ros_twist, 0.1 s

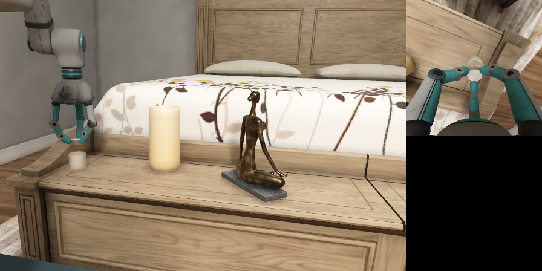R 544 104 527, 0 -1 -100, 17 99 -1, 32, tips 0 -24 178, 23 13 179, -24 14 179. Camera -295 -468 762, 96 19 -23, 20 -98 3

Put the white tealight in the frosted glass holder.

twist: {linear: {x: 0.009, y: 0.008, z: 0.006}, angular: {x: 0.00, y: 0.00, z: 0.00}}
gripper: {position: 0.018}
thumb: {thumb_x: 0.000, thumb_y: 0.000, thumb_z: 0.000}
index: {index_x: 0.000, index_y: 0.000, index_z: 0.000}
middle: {middle_x: 0.000, middle_y: 0.000, middle_z: 0.000}
